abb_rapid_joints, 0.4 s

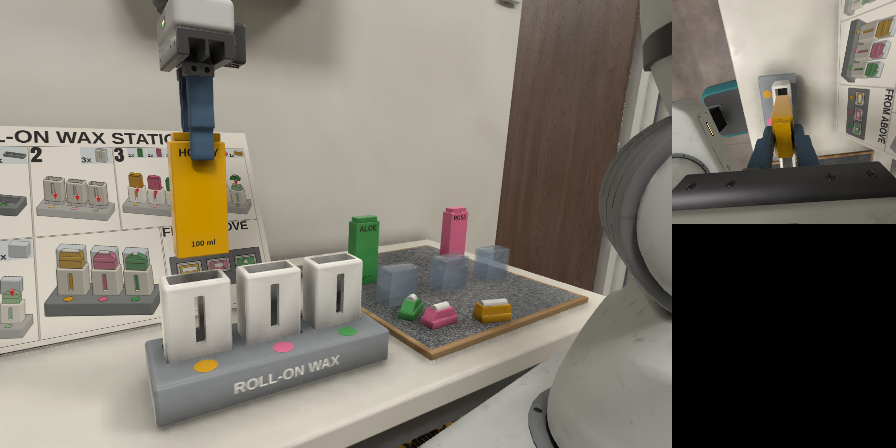R joints -24 2 118 0 60 -56, 418 162 249, 0 -1 -100, 99 -15 0, 23. Torso joints 480. Camera 27 303 261, 76 -61 -21, -62 -78 3
MoveAbsJ [-24.5,2.4,118.1,-0.4,59.6,-56.4], vmax, fine, tool0;
g_MoveTo 23.4;
Set_torso [479.6];

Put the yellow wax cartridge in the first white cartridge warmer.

MoveAbsJ [-25.5,3.3,118.8,-0.2,57.8,-55.2], vmax, fine, tool0;
g_MoveTo 0.0;
